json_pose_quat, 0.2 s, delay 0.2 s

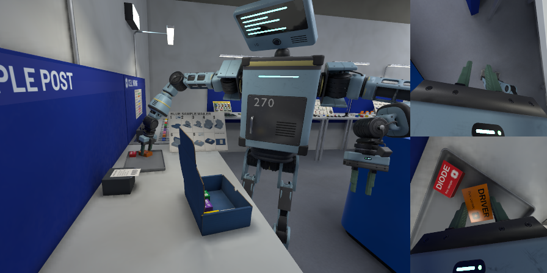R 123 -759 26, -1 -25 -97, -99 11 -2, 49. L 328 323 139, 27 -1 -96, -1 -100 0, 30. Base. Camera 1091 87 460, -89 -39 -25, -41 91 3
{"right": {"position": [0.123, -0.759, 0.026], "rotation": [0.088, 0.662, -0.738, 0.090], "gripper": 0.049}, "left": {"position": [0.328, 0.323, 0.139], "rotation": [0.003, 0.991, -0.002, 0.135], "gripper": 0.030}, "base": [0.000, 0.000, 0.000]}

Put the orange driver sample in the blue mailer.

{"right": {"position": [0.132, -0.733, 0.099], "rotation": [0.089, 0.669, -0.733, 0.090], "gripper": 0.046}}
